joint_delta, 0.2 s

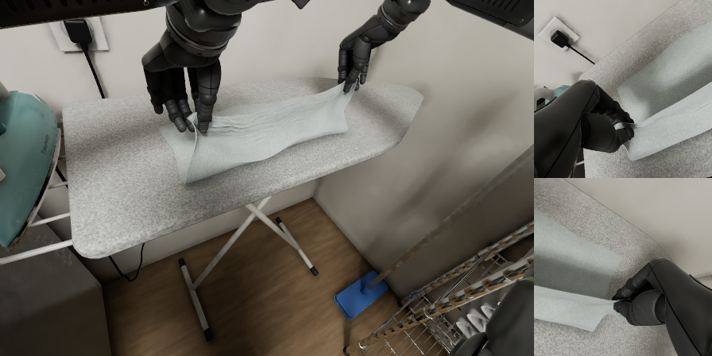R joints -5 127 21 74 120 -70 10, 549 -499 971, -20 4 -98, 96 -17 -21, 0, tips 16 45 123, 22 52 126, 2 46 125, -13 47 122, -28 49 110. L joints 137 -9 -88 71 88 -95 85, 515 -150 971, -9 -1 -100, -99 -11 9, 0, tips 15 -37 125, 22 -49 125, 4 -48 126, -12 -47 122, -28 -88 110. Torso joints 112. Camera 212 -51 1178, 55 -45 -71, -51 -85 15

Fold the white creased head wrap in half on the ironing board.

R417522535446525524453500t505536478i496473486m503491494l500501500 L460492489424492518435500t505460478i496524488m502512493r500499500l500499500
